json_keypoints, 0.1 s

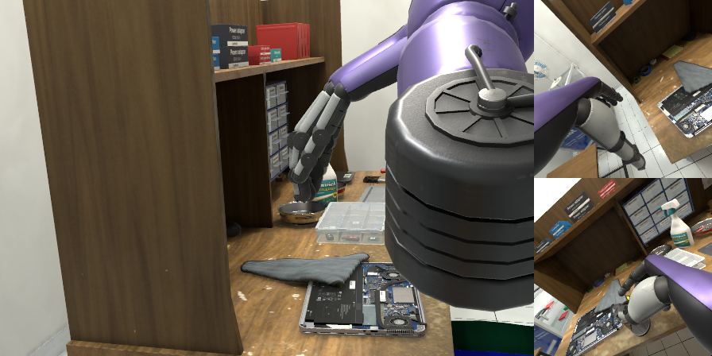R 600 -587 152, 41 85 -35, 90 -43 -1, 14, tips 26 53 217, 29 110 220, 9 76 130, -17 70 116, -37 69 104. L 661 -40 310, 0 0 -100, -100 0 0, 168, tips 26 18 216, 37 -182 218, 7 -183 219, -22 -184 213, -49 -181 180. Camera 598 770 502, 27 -94 -22, -96 -26 -6
{"right": {"points": [551.3, -688.2, 193.5, 584.7, -579.3, 152.2, 615.1, -593.9, 152.0], "thumb": [25.9, 53.3, 217.4], "index": [29.4, 110.4, 219.6], "middle": [8.7, 76.0, 129.8], "ring": [-17.2, 70.4, 115.8], "little": [-37.3, 68.6, 104.0]}, "left": {"points": [661.7, -40.6, 429.8, 567.4, -40.4, 309.9, 755.4, -40.3, 309.6], "thumb": [26.3, 18.5, 216.2], "index": [36.9, -182.4, 218.3], "middle": [7.0, -183.0, 219.2], "ring": [-21.9, -184.0, 212.7], "little": [-49.1, -180.8, 180.0]}}

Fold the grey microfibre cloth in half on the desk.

{"right": {"points": [550.4, -691.5, 226.5, 582.7, -582.3, 185.1, 613.2, -596.7, 184.8], "thumb": [26.1, 53.4, 217.4], "index": [29.8, 110.2, 218.9], "middle": [7.5, 75.9, 130.5], "ring": [-17.2, 70.5, 115.0], "little": [-36.8, 68.6, 104.5]}, "left": {"points": [661.6, -40.4, 429.5, 567.7, -40.4, 309.5, 755.7, -40.3, 309.6]}}
